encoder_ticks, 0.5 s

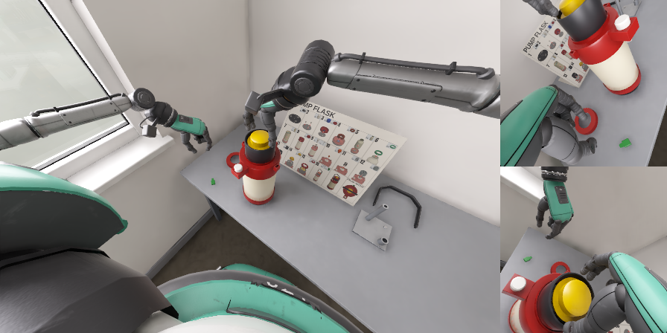R joints 99 20 -93 100 75 -55 31, 449 122 1037, 2 0 -100, 56 83 1, 74, tips 15 0 124, 23 90 125, 6 88 126, -10 40 66, -21 39 60. L joints 36 83 -44 105 108 -52 -48, 436 333 922, 0 0 -100, -56 83 0, 17, tips 15 -25 124, 16 -69 125, 6 -44 74, -10 -40 66, -22 -39 60. Torso joints 297. Base. Head 19 48. Camera 105 26 1345, 58 22 -79, 32 -95 -2
3176,2271,990,3189,2905,1426,2395,74,15,0,124,23,90,125,6,88,126,-10,40,66,-21,39,60,2456,2996,1542,3239,3280,1461,1501,17,15,-25,124,16,-69,125,6,-44,74,-10,-40,66,-22,-39,60,297,0,0,2048,2263,2595

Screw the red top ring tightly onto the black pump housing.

3217,2271,1019,3182,2960,1394,2378,60,15,11,125,23,83,125,6,83,125,-10,40,67,-21,39,59,2457,2997,1543,3240,3280,1460,1502,17,15,-24,124,15,-69,125,6,-44,73,-10,-40,66,-21,-39,60,296,0,0,2048,2263,2595
